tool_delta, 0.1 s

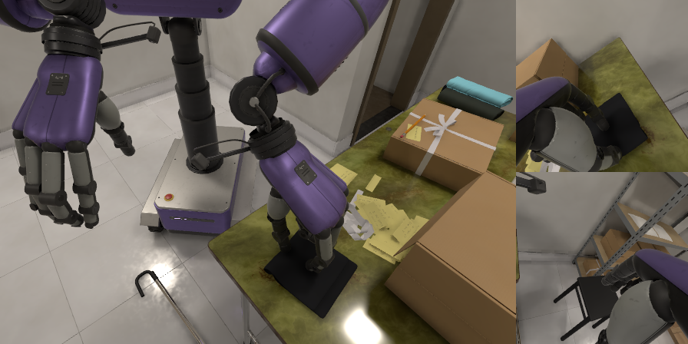R -312 440 418, 0 100 0, -9 0 -100, 168, tips 26 -19 216, 37 182 218, 7 183 219, -22 184 213, -49 181 180. L 93 565 331, 0 100 0, -77 1 64, 17, tips 36 -58 218, 36 -127 219, 10 -76 130, -17 -71 117, -37 -68 105. Camera 1355, 1 71 71, 100 -1 0

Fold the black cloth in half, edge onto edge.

R500500500t500500500i500500500 L500500503500500500501t500500500i500499500m500500500r500500500l500500500
